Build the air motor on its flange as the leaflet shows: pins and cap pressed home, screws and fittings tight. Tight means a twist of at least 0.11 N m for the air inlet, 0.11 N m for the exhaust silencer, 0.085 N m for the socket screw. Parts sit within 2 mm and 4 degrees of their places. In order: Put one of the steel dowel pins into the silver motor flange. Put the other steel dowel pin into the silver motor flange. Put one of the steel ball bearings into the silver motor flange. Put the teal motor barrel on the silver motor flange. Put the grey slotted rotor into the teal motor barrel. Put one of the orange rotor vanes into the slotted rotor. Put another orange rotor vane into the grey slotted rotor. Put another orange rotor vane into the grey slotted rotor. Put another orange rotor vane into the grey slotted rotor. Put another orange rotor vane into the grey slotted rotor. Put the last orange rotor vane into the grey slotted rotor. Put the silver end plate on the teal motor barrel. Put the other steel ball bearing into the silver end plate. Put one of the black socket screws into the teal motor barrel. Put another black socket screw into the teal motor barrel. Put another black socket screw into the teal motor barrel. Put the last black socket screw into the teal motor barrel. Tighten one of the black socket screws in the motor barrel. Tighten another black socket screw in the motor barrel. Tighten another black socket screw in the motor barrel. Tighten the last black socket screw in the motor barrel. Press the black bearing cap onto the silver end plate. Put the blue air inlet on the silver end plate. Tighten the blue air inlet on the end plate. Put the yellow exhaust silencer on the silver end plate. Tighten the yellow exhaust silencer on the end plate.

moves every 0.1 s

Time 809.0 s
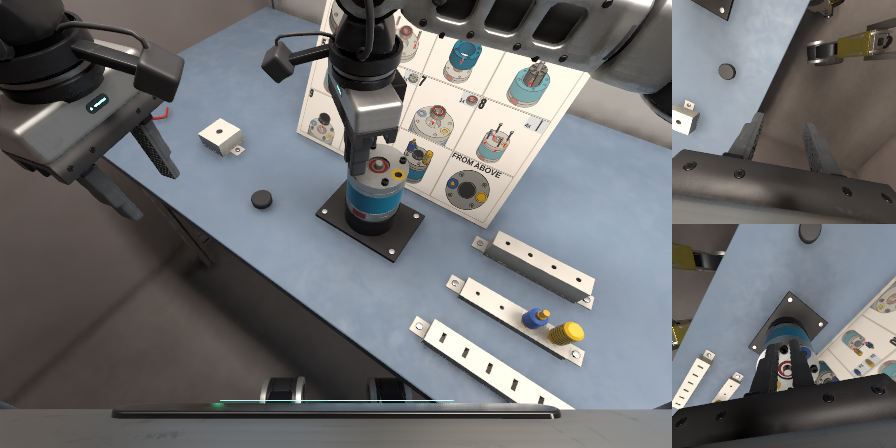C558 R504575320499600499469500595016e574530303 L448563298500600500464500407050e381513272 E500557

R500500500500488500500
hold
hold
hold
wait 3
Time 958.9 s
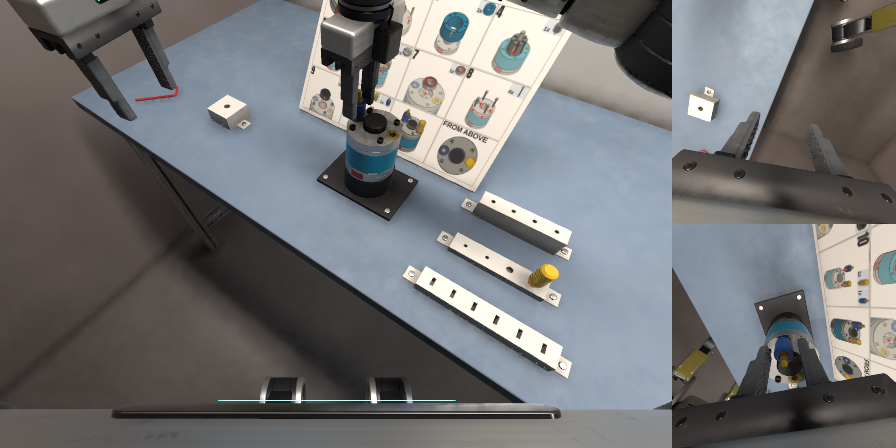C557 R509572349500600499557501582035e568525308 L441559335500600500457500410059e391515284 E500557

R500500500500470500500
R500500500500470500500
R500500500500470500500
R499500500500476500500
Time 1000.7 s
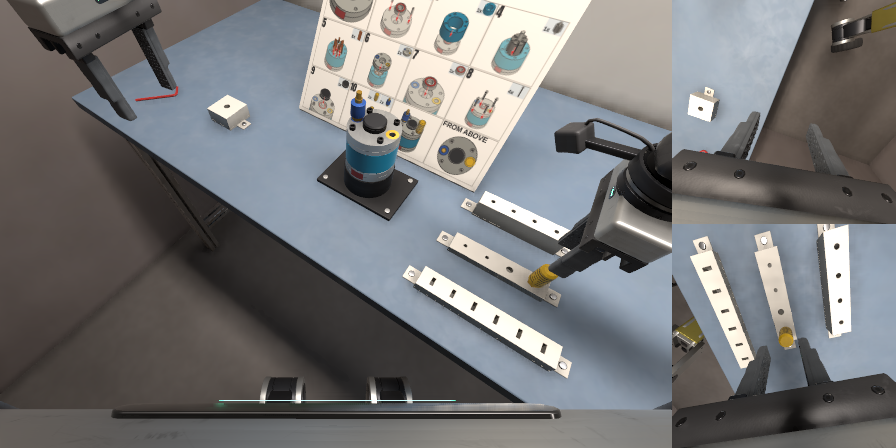C557 R574588292499600500559500581037e630529247 L441559335500600500457500410059e391515284 E500557

R503515499
R502509501
R501504501
R500501501
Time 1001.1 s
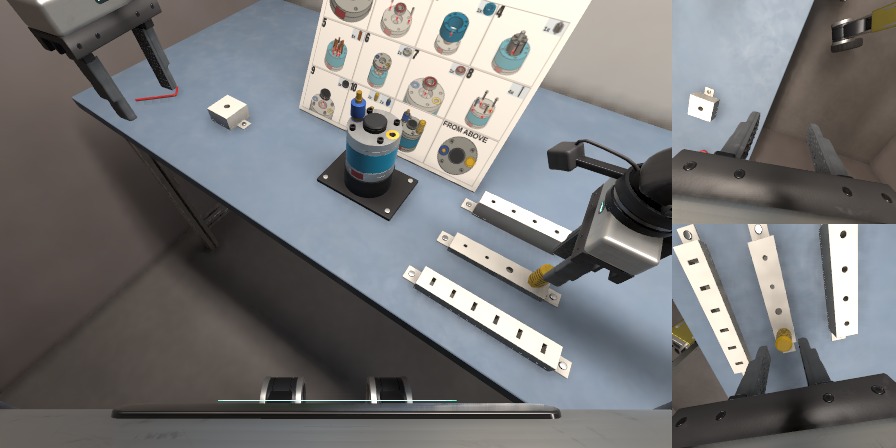C557 R575593292499600500558500581037e630529246 L441559335500600500457500410059e391515284 E500557

hold
hold
R500501500
R500502499
R501504499
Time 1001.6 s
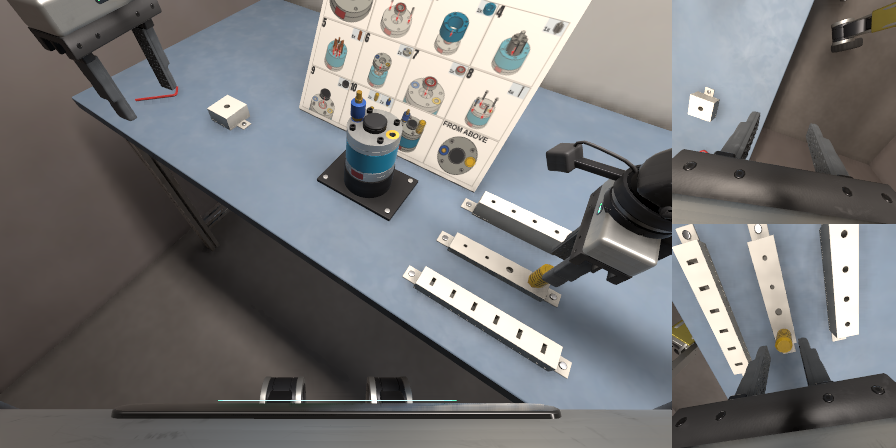C557 R575593292499600500558500581037e630529246 L441559335500600500456500410059e391515284 E500557

R501506499
R500509499
R500510499500500499503
R500510499
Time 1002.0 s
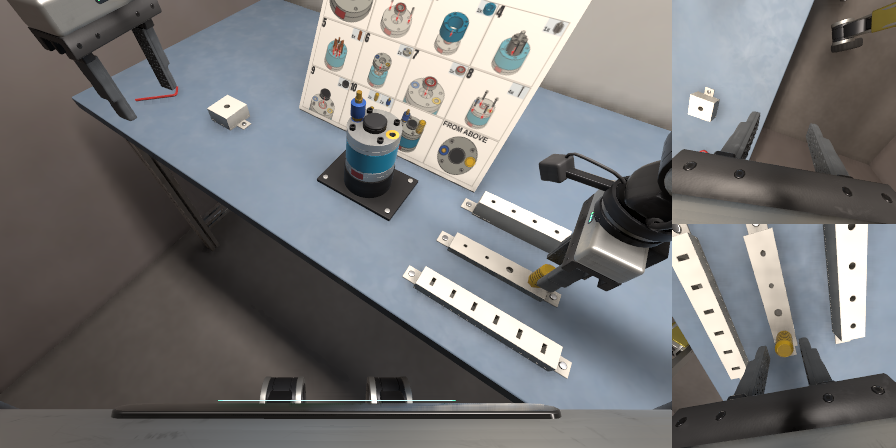C557 R575597292500600500558500581040e630530246 L441559335500600500456500410059e391515284 E500557

R500510499500500500496
R501509500
R501507500
R500505500
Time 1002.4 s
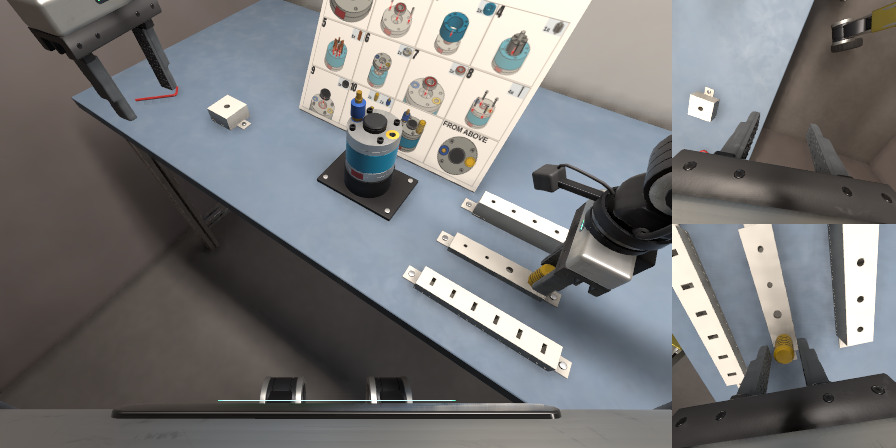C557 R576601292500600500559500581034e630531247 L441559335500600500456500410059e391515284 E500557

R500503500
hold
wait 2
R499500501
R498500502
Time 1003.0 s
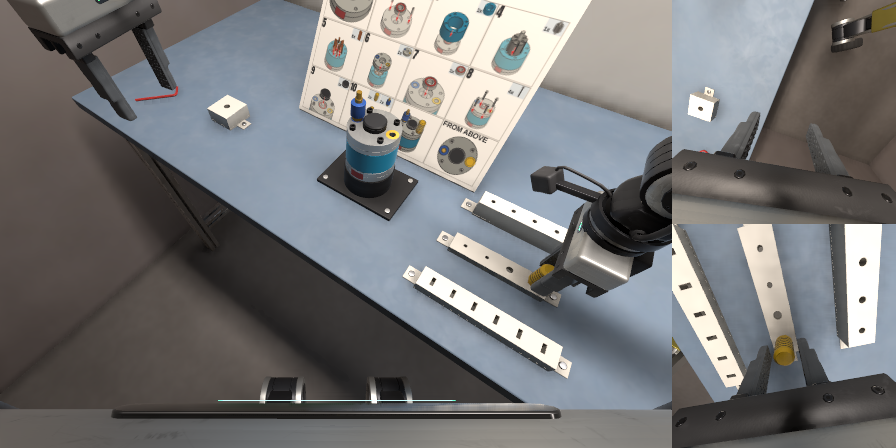C557 R575602292500600500559500581034e630531247 L441559335500600500456500410059e391515284 E500557

hold
hold
hold
R500500500500500500492
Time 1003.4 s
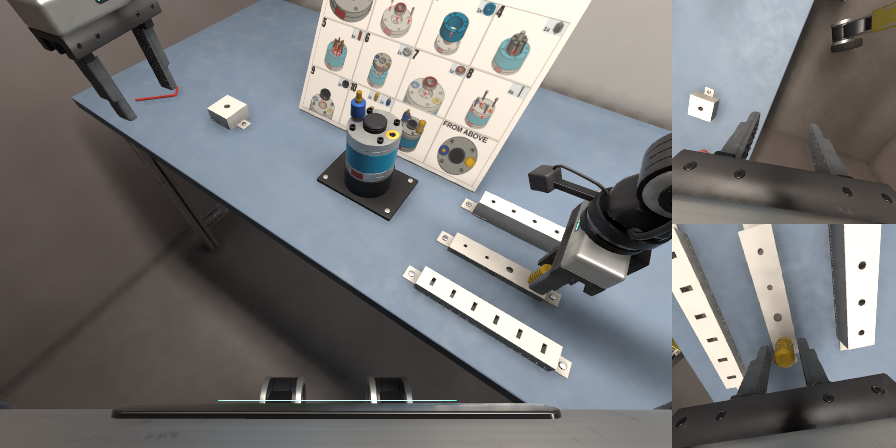C557 R575602292500600500559500581033e630531248 L441559335500600500457500410059e391515284 E500557

hold
R500500500500500500492
hold
R500500500500500500492
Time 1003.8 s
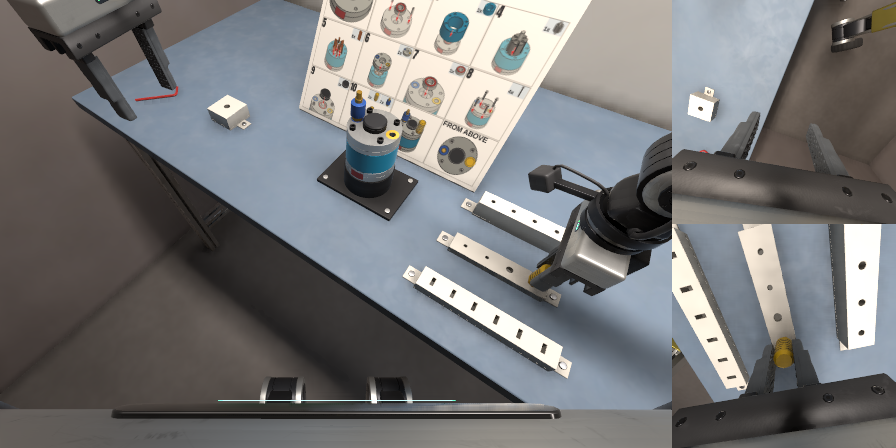C557 R575602292500600500559500581022e630531248 L441559335500600500457500410059e391515284 E500557

hold
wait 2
R500498500
R500495499
R500489499
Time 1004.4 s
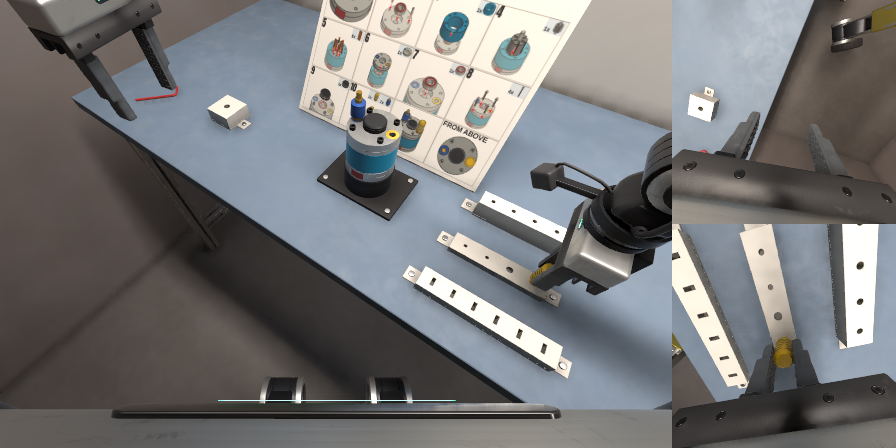C557 R575600292500600500559500581022e630531247 L441559335500600500457500410059e391515284 E500557

R500484499
R498479501
R495475504500499500500
R489473511499498500500
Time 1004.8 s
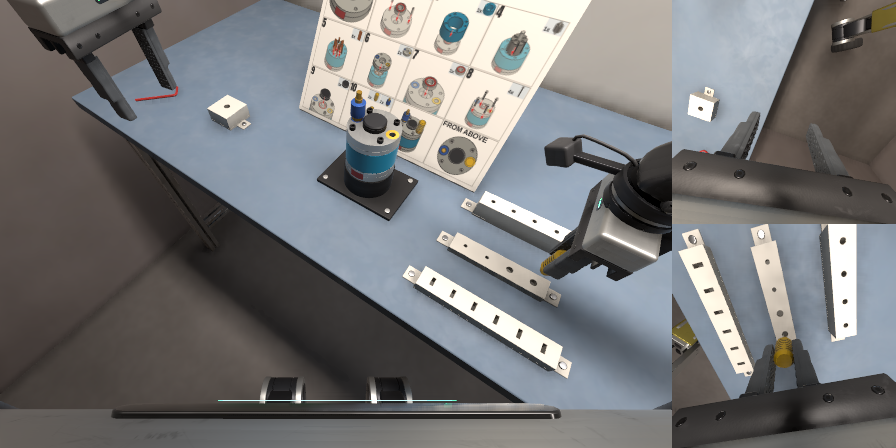C557 R573590293500600500558500582022e630530247 L441559335500600500456500410059e391515284 E500557

R483472517499498500500e494498530
R479472520500498500500
R478472520500497500500
R478473520500497500500
